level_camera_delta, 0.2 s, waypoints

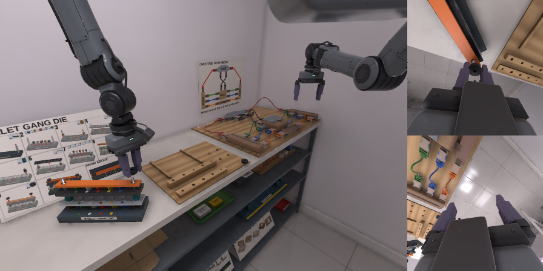R 500 232 962, 0 100 0, 100 0 -8, 94. L -222 329 504, 0 100 0, 63 0 78, 28. Base. Camera 490, -1 40 92, 100 2 0

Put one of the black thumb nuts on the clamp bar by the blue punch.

R500500500500500500500 L499507498500499500473 B500500500
